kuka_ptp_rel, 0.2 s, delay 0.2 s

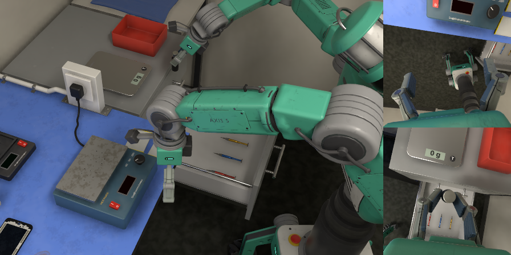R joints 96 76 85 117 64 77 -114, 518 -479 461, 46 -18 -87, -37 -93 0, 24. L joints 144 -7 24 80 -9 -64 28, 540 84 582, 0 0 -100, 0 -100 0, 116. Torso joints 157. Base. Camera 548 721 1450, -5 -67 -74, -100 2 5

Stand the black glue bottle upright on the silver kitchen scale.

R: PTP_REL {A1 -2.21, A2 -5.00, A3 2.36, A4 -8.23, A5 0.37, A6 -0.91, A7 -3.18}
R: GRIP(17.1)
L: PTP_REL {A1 -0.09, A2 -0.03, A3 -0.03, A4 0.14, A5 -0.02, A6 0.24, A7 0.02}
SET_torso({t1 1.7})
